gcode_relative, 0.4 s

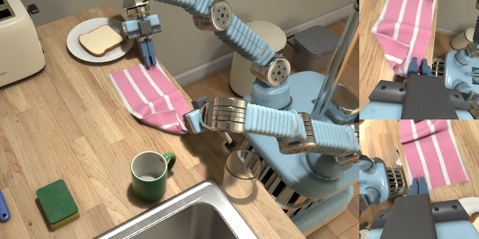R 555 -210 931, 8 61 -79, 99 -13 0, 6. L 561 25 931, -5 -66 -75, -100 1 6, 13. Camera 992 615 1813, -35 -53 -77, -85 52 3

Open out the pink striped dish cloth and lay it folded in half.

T1 G91 G1 X3.3 Y-1.0 Z1.6 A1.0 B0.4 C-1.5 S1.0
T2 G91 G1 X0.0 Y0.1 Z0.0 A-0.4 B-0.1 C1.0 S9.5
